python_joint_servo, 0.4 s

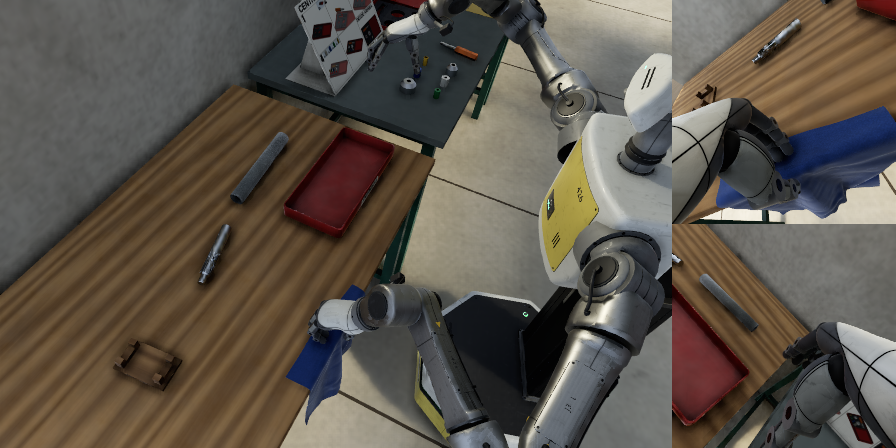R joints 46 87 -13 109 -98 87 -147, 539 -378 1069, 0 0 -100, 100 0 0, 104, tips 9 -10 133, 25 112 135, 7 113 135, -11 113 131. L joints 33 69 -39 132 46 -76 58, 566 289 837, -5 0 -100, -99 14 5, 30, tips 15 -27 134, 25 -73 135, 7 -74 135, -12 -74 132. Torso joints 607. Base. Camera 534 756 1803, 7 -62 -78, -98 -17 5
right.servo_j([0.802, 1.512, -0.221, 1.899, -1.711, 1.524, -2.573])
right.gripper.move(0.104)
right.move_thumb(0.009, -0.010, 0.133)
right.move_index(0.025, 0.112, 0.135)
right.move_middle(0.007, 0.113, 0.135)
right.move_ring(-0.011, 0.113, 0.131)
left.servo_j([0.579, 1.199, -0.689, 2.306, 0.797, -1.320, 1.004])
left.gripper.move(0.030)
left.move_thumb(0.015, -0.027, 0.134)
left.move_index(0.025, -0.073, 0.135)
left.move_middle(0.007, -0.074, 0.135)
left.move_ring(-0.012, -0.074, 0.132)
torso.move(0.607)
base.move(0.000, 0.000, 0.000)

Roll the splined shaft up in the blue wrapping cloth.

right.servo_j([0.805, 1.509, -0.224, 1.896, -1.713, 1.525, -2.574])
left.servo_j([0.621, 1.155, -0.715, 2.253, 0.799, -1.337, 0.988])
